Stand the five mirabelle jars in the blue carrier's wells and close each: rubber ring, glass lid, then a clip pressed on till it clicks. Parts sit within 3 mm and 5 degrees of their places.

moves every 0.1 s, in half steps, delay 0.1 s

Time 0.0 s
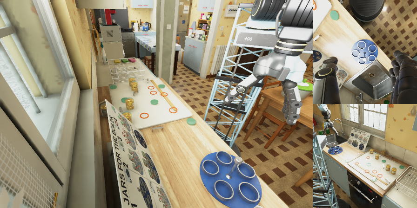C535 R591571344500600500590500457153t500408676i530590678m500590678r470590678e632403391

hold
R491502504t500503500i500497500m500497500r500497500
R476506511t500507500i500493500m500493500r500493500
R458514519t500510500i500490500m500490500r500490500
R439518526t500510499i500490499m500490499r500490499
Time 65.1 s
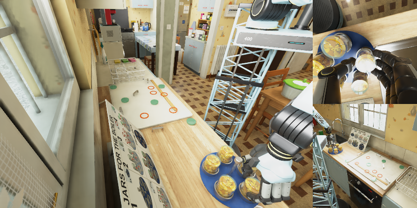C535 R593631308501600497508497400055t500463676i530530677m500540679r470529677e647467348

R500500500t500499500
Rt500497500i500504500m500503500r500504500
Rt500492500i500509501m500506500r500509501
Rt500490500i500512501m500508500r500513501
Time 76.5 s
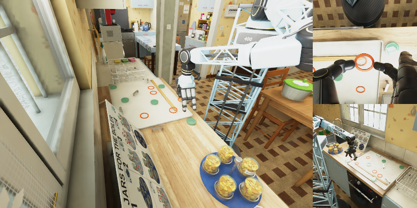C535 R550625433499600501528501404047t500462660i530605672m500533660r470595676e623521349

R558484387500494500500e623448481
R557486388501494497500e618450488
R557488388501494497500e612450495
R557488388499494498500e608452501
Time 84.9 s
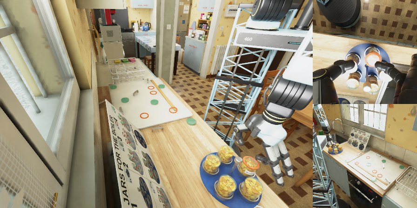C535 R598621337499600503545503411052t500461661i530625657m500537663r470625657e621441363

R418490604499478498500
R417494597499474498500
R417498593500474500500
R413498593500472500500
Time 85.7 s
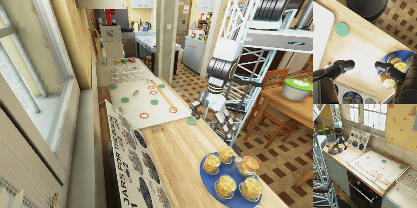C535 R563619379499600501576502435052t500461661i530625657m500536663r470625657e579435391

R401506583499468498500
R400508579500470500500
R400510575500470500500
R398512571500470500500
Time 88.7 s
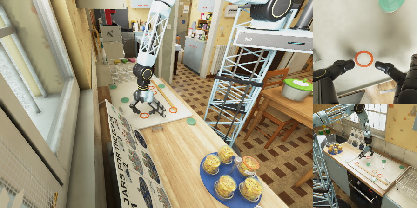C535 R487644423501600500600499491052t500461661i530625657m500536663r470625657e532470451

R500518500
R502512499
hold
Rt500501499m500498498
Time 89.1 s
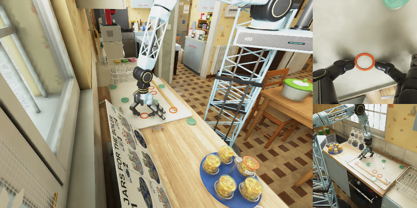C535 R487647423500600500600500491052t500461660i530625657m500536663r470625657e531474450

Rt500505498m500495498
hold
R500496500
R500488500t500500501i500498501r500498501
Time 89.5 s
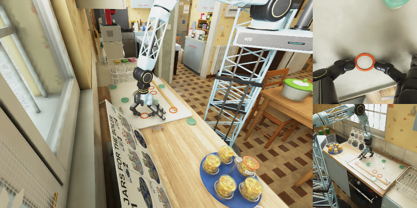C535 R487648423500600500600500491048t500463658i530625657m500534661r470625657e531475450

R500476500t500502501i500493506m500494498r500494505
R500470500i500493506r500493506
R503478501t500504499i500492506r500492506
R500492500i500492506m500495498r500492506
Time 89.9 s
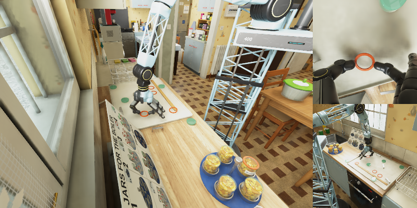C535 R487643423500600500600500491048t500463660i530619662m500533661r470619662e532471451

Rt500505496i500492506m500494497r500492506
Ri500492505r500492505
R502496499i500492505r500492505
R510476493i500492505r500492505
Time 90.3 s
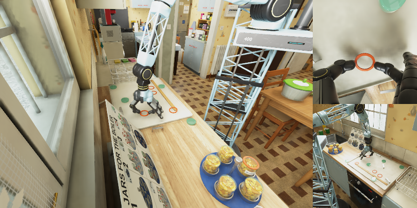C535 R487643423500600500600500491048t500463658i530609669m500534660r470609669e532470451

R523456483i500492505r500492505
R553446458500498500500i500492504r500492504
R581450436i500493503r500493503
R597458425500496500500
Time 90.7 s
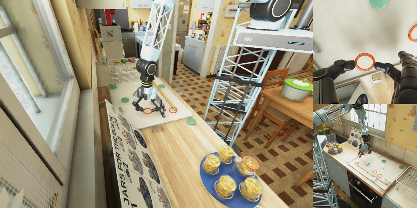C535 R495634417500600500600500492048t500463658i530599674m500535660r470599674e535462448

R599466424500494500500t500504499i500497502r500496502
R601472423501492497500e548456412
R600476421501492497500e551462410
R600480421502492499500e553468414
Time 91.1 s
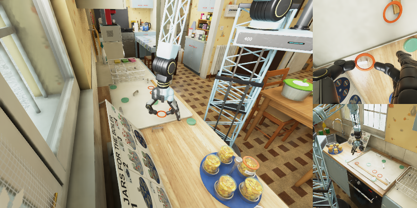C535 R516627400500600500600500496048t500463658i530596676m500534660r470595676e544450430

R600480421500492500500e558472416
R601482423499492498500
R600484421501492497500
R602488420502490499500
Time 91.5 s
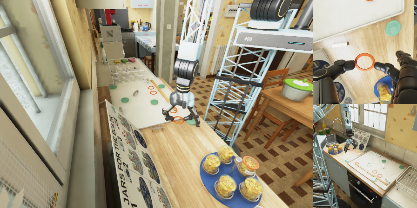C535 R537623382500600500600500502048t500463658i530595677m500534660r470594677e557443411

R602488420500490500500
R601488418500492500500
R600490421499494498500
R600494421499494498500
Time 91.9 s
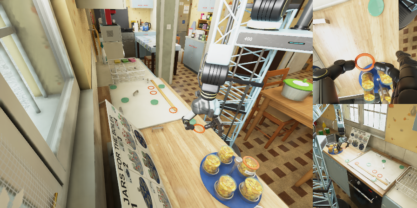C535 R559620365500600500600500508048t500463658i530595677m500534660r470594677e572439394

R598498422500494500500
R593502429
R580508439500498500500
R551516459
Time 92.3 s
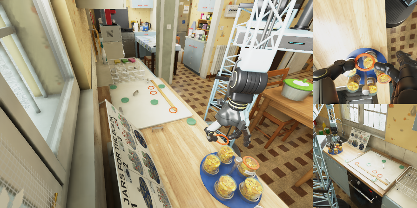C535 R579620348500600500599500511048t500463658i530595677m500534660r470594677e588439380

R529522476
R513516490
R505508496
hold
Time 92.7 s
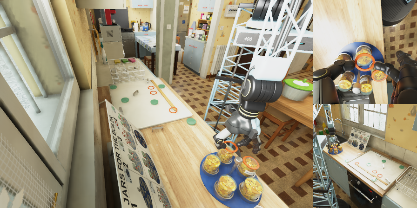C535 R585624343500600500599500511048t500463658i530595677m500534660r470594677e594443374

hold
hold
R496510502497500499500
R494520501495500498500
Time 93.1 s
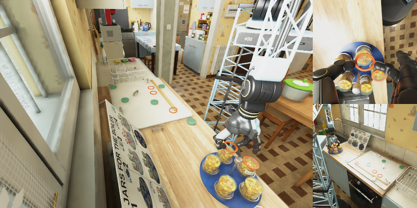C535 R585624343500600499599500512048t500463658i530595677m500534660r470594677e594443374

R494524501495500498500
R496520500
R500518500
R500514500t500504499m500495499
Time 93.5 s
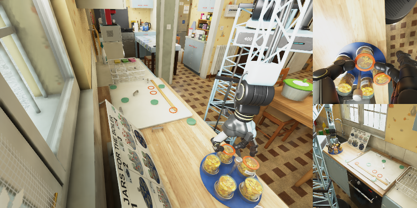C535 R584629343501600497599499512048t500463658i530595677m500534660r470594677e590447374

R500506500t500501500m500498500
R500500500t500500501m500500501
R500498500t500499500m500501501
Rt500499501m500501502
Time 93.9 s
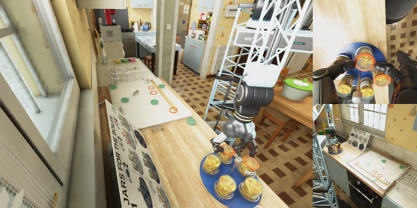C535 R584630343501600497599499512049t500463658i530595677m500535660r470594677e590448373

R500500500t500499502m500502502
Rt500499503
R500498500t500499502m500501501
R500484500
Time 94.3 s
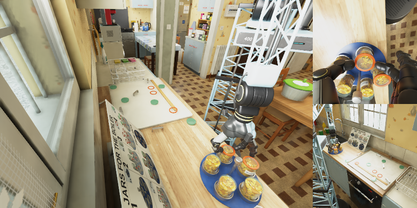C535 R584630343501600497599499512052t500462660i530595677m500536662r470594677e590448373

R497470503
R488460523500502500500i500514492m500500501r500515492
R475462547500504500500i500521488r500520489
R458474576502510499500i500522486r500523485
